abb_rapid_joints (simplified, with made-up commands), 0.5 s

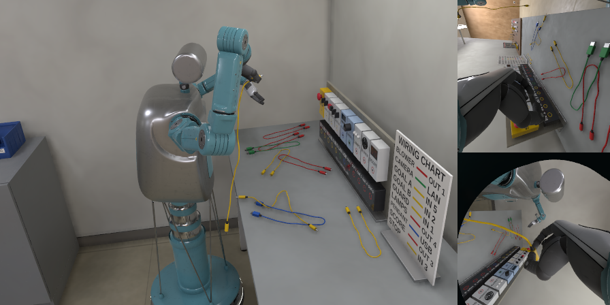R joints 130 67 -44 82 138 -114 -66, 325 -358 553, 62 25 -75, -37 93 0, 1, tips 18 35 106, 20 56 108, 7 45 62. L joints -2 68 32 124 103 -68 -79, 438 347 227, 67 0 -74, 0 100 -1, 11, tips 17 -28 106, 18 -66 108, 6 -44 75. Torso joints 273. Base. Camera 179 -1594 921, 3 90 -44, 99 -7 -9
T_ROB_R: MoveAbsJ [129.7,67.1,-44.1,82.0,137.5,-114.0,-66.5], v10, fine, tool0;
T_ROB_R: g_MoveTo 1.2;
T_ROB_R: Set_thumb [18.2,34.6,105.9];
T_ROB_R: Set_index [19.7,56.5,107.6];
T_ROB_R: Set_middle [6.5,45.2,62.3];
T_ROB_L: MoveAbsJ [-1.7,68.4,32.0,124.1,103.3,-68.3,-78.8], v10, fine, tool0;
T_ROB_L: g_MoveTo 11.5;
T_ROB_L: Set_thumb [17.4,-28.3,106.3];
T_ROB_L: Set_index [17.6,-66.0,107.5];
T_ROB_L: Set_middle [6.2,-43.5,74.6];
Set_torso [273.1];
Set_base [0.0,0.0,0.0];

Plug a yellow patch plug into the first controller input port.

T_ROB_R: MoveAbsJ [129.8,67.0,-44.0,82.0,137.5,-114.1,-66.5], v10, fine, tool0;
T_ROB_R: g_MoveTo 0.0;
T_ROB_R: Set_thumb [19.9,47.7,99.8];
T_ROB_R: Set_index [21.5,41.6,96.7];
T_ROB_R: Set_middle [6.6,44.5,63.1];
T_ROB_L: g_MoveTo 11.9;
T_ROB_L: Set_thumb [17.1,-27.6,106.6];
T_ROB_L: Set_middle [6.2,-43.5,75.2];
Set_base [0.0,-0.1,0.0];
